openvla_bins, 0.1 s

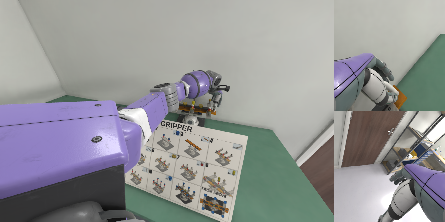R 461 216 -274, 0 85 52, 96 -15 25, 96, tips 15 -12 123, 21 106 124, 4 106 125, -13 107 122. L 309 -32 704, 6 86 51, -64 43 -64, 27, tips 15 -25 125, 24 -68 125, 7 -68 125, -10 -41 64. Base. Head 63 32. Camera 517, 0 -85 -52

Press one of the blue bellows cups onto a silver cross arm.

128 128 128 128 128 128 255 128 128 128 128 128 128 128 128 128 128 128 128 128 124 125 128 128 128 71 128 128 128 128 128 128 128 128 128 128 128 128 128 128 128 128 128
